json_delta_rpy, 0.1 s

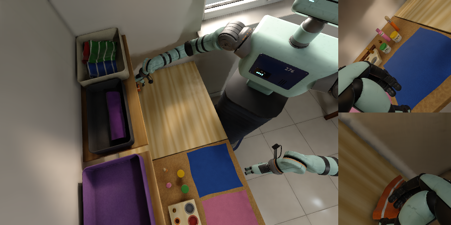R 351 -647 92, 1 -1 -100, 62 -78 1, 28, tips 13 19 104, 18 60 105, 4 60 105. L 427 170 122, 0 0 -100, -80 61 0, 26, tips 13 -20 104, 18 -59 105, 3 -59 105. Base. Camera 668 -94 955, -28 -28 -92, -59 81 -7

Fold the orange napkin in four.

{"right": {"position": {"x": -8.7, "y": -9.1, "z": -5.4}, "rotation": {"roll": 0.2, "pitch": 0.2, "yaw": -1.1}, "grip": 0.34}, "left": {"grip": 0.33}}
